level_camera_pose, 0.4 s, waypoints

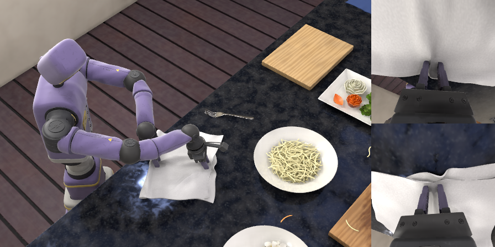R -16 1425 1039, 27 96 -2, -9 1 -100, 18. L -197 1426 1056, 11 99 -1, -10 0 -100, 17. Camera 1440, -5 75 65, 100 6 0
R496856510527596498491501400018 L451856514511599499490500400017

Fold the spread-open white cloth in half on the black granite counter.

R496857511527596498491501400015 L451857515511599500491501400016
